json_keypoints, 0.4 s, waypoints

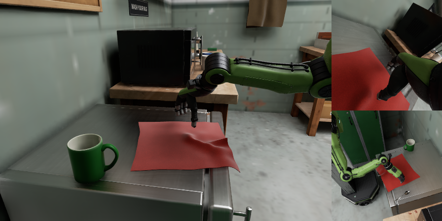R 455 -415 47, 6 -4 -100, 62 -78 7, 78, tips 15 1 125, 21 93 126, 4 93 125, -12 94 122. Camera 389 282 354, 18 -91 -37, -98 -19 -2
{"arm": {"points": [447.4, -410.4, 166.5, 424.6, -377.4, 43.4, 485.5, -453.3, 50.4], "thumb": [15.0, 0.6, 124.7], "index": [20.9, 93.0, 125.7], "middle": [3.7, 93.2, 125.3], "ring": [-12.5, 93.6, 121.8]}}

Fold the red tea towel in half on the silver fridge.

{"arm": {"points": [462.8, -451.2, 160.2, 448.1, -428.7, 37.5, 490.3, -489.7, 43.8], "thumb": [15.1, 9.4, 124.8], "index": [20.9, 80.4, 125.7], "middle": [3.7, 79.2, 125.4], "ring": [-12.5, 80.6, 121.8]}}
